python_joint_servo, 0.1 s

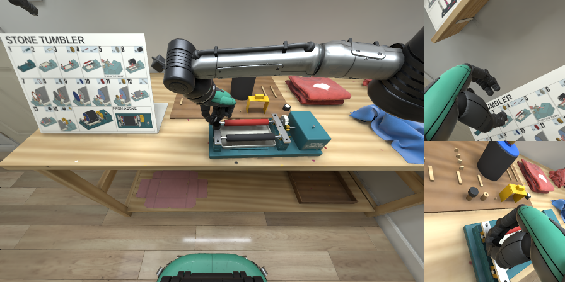R joints 117 15 -98 98 69 -104 122, 535 -6 81, 2 1 -100, 74 -67 1, 0, tips 16 38 122, 23 49 124, 7 54 126, -9 40 59, -21 39 53. L joints 146 76 -95 114 64 -73 49, 575 335 352, 48 10 -87, -86 -15 -49, 38, tips 15 -20 125, 24 -73 125, 6 -73 125, -10 -40 66, -21 -39 59. Torso joints 143. Base. Head 0 34. Camera 202 0 374, 65 0 -76, 0 -100 0
right.servo_j([2.046, 0.260, -1.705, 1.715, 1.207, -1.816, 2.129])
right.gripper.move(0.000)
right.move_thumb(0.016, 0.038, 0.122)
right.move_index(0.023, 0.049, 0.124)
right.move_middle(0.007, 0.054, 0.126)
right.move_ring(-0.009, 0.040, 0.059)
right.move_little(-0.021, 0.039, 0.053)
left.servo_j([2.555, 1.319, -1.663, 1.991, 1.114, -1.272, 0.857])
left.gripper.move(0.038)
left.move_thumb(0.015, -0.020, 0.125)
left.move_index(0.024, -0.073, 0.125)
left.move_middle(0.006, -0.073, 0.125)
left.move_ring(-0.010, -0.040, 0.066)
left.move_little(-0.021, -0.039, 0.059)
torso.move(0.143)
base.move(0.000, 0.000, 0.000)
head.move(0.002, 0.600)

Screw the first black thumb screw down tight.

right.servo_j([2.109, 0.266, -1.766, 1.745, 1.255, -1.750, 2.111])
right.gripper.move(0.005)
right.move_thumb(0.016, 0.032, 0.123)
right.move_index(0.024, 0.058, 0.125)
right.move_middle(0.007, 0.057, 0.125)
right.move_ring(-0.009, 0.040, 0.061)
right.move_little(-0.021, 0.039, 0.055)
left.servo_j([2.558, 1.318, -1.661, 1.993, 1.115, -1.276, 0.858])
left.move_middle(0.006, -0.074, 0.125)
